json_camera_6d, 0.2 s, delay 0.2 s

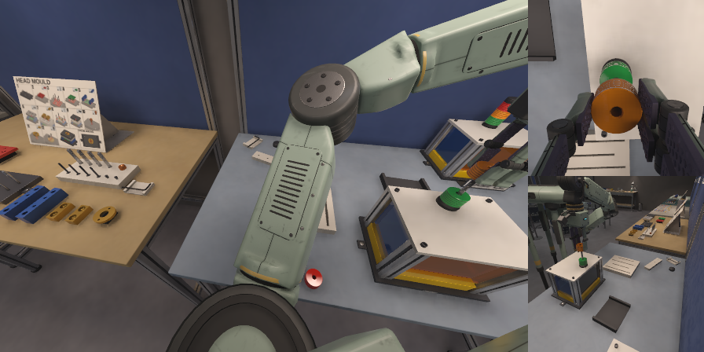R 424 -14 331, -1 71 70, -21 69 -70, 38. Base. Camera 501, 0 -71 -70
{"arm": {"position": [0.424, -0.014, 0.331], "rotation": [0.977, 0.154, -0.147, -0.213, 0.685, -0.696], "gripper": 0.038}, "base": [0.000, 0.000, 0.000]}

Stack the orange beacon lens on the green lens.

{"arm": {"position": [0.424, -0.002, 0.344], "rotation": [0.977, 0.154, -0.147, -0.213, 0.686, -0.696], "gripper": 0.026}, "base": [0.000, 0.000, 0.000]}
